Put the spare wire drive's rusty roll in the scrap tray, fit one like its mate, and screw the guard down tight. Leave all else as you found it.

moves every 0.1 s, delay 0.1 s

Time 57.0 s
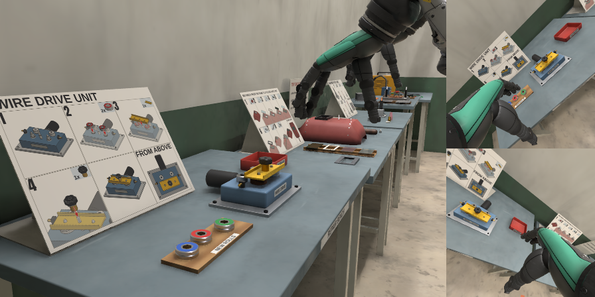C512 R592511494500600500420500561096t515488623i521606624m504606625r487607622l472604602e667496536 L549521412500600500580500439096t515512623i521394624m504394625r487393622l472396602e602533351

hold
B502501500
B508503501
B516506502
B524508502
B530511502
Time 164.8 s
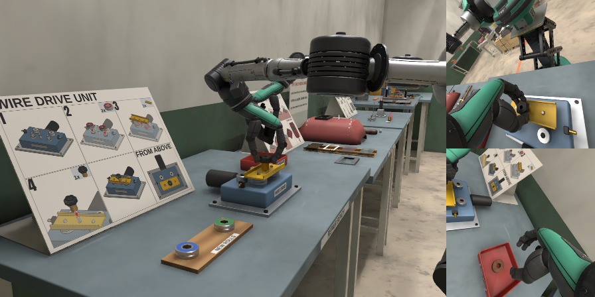C512 R531546552500600500402500479046t515516625i524578626m506577626r490541566l479539559e637506552 L525555478500600501400500492024t516473624i525434625m506435625r490457556l478458551e547502410

L500500500498511500500t500477492m500510496
L500500499499503500500
hold
hold
Lt502475491i497516495m500512495
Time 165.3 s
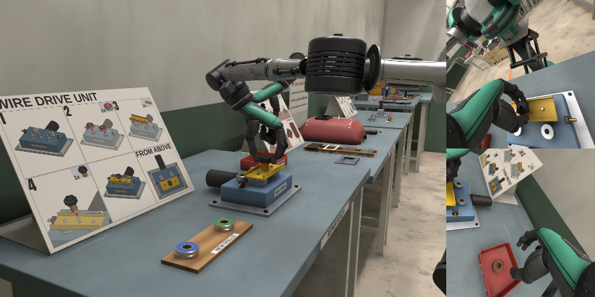C512 R530546552500600500402500479046t515516625i524578626m506577626r490541566l479539559e637506552 L525555478500600500400500508024t515473624i524434625m506434625r490457556l478458551e547502417

Lt502474491
hold
Lt502473490
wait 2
Lt501486497i499508498m500506498
L500500499500498500500t500501500i500501500m500501500
L500500499500491500500i500499500m500499500
L499501499500482500500t500501500i500498500m500498500
L499501500500467500500t500501500i500498500m500498500
L500500500500453500500t501502500i499498500m500498500e499498454
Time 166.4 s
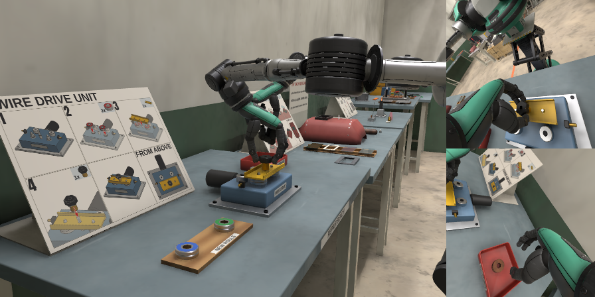C512 R531546552500600500402500479046t515516625i524578626m506577626r490541566l479539559e637506552 L525555478500600500400500495029t514476624i524432626m506432625r490457556l478458551e547502414

L500499499500446500500t501507500i499491500m500492500r500501504l501502502e503495445
L500499499501444500500i499491499m500491500l501503503e507496443
L500499499501444501500m500494500r500502507l500502505e511496446
L501499500501445500500i500499500m500499500e514496451
L501497500502448500500r500500504l500500503e514493461
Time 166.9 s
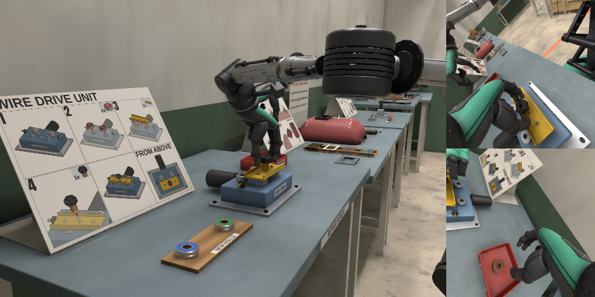C512 R530546552500600500402500479046t515516625i524578626m506577626r490541566l479539559e637507552 L525556478500600498444498417045t515482624i523423625m506423625r490459560l479461554e549501388

L501499500501452500500r500500502
L501499500501454501500r500500502l501500502
L501499501501456501500
L501499501501457501500r500500501l500500502
L501499501500455500500
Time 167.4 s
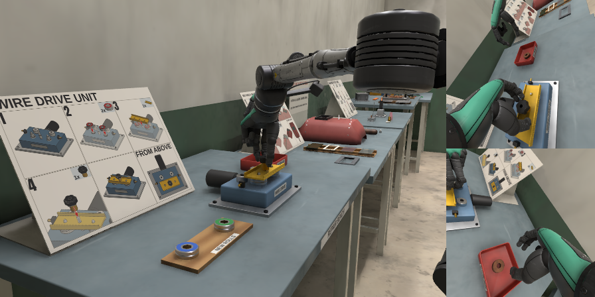C512 R530546552500600500402500479046t515516625i524578626m506577626r490541566l479539559e637506552 L525555478500600499527499404045t515483624i524423625m506423625r490459565l479461558e554498374

L500499500500453500500
L500499501500450501500
L500500501499447501500e489487535
L500500501499445501500e488484546
L499499500499444501500e489487551
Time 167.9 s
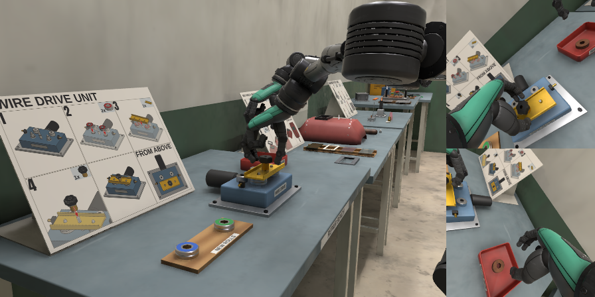C512 R530546552500600500402500479046t515516625i524578626m506577626r490541566l479539559e637506552 L525555478501600501591499459045t515483624i524423625m506423625r490459566l479461559e552494382

L499499500499444501500e492492554
L500499500499444500500e495496554
L501500500498444499500e497502552
L502499500498445499500e503494549
L501500500498453500500e505492540
